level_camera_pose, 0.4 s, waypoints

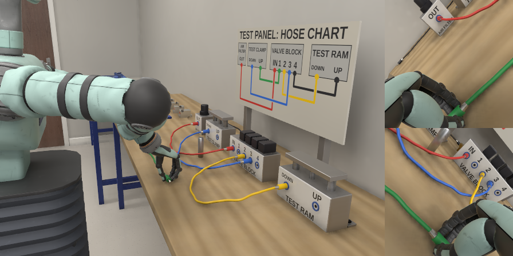R -73 398 862, 0 100 0, 93 1 36, 9, tips 12 27 105, 20 49 105, 5 49 105. L -262 398 1371, 0 100 0, -94 0 -34, 10, tips 13 -27 105, 20 -49 106, 6 -49 106. Base. Camera 411, 0 27 96, 100 0 0
R482600465500600500593501536009t500500500i500500500m500500500 L434599593500600500406500466010t500500500i500500500m500500500 B500500500

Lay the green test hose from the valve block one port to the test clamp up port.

R482600466500600500594500535000t502520493i498492497m500492496 L435600593500600500407500464018t500505500i500493500m500494500 B499500500
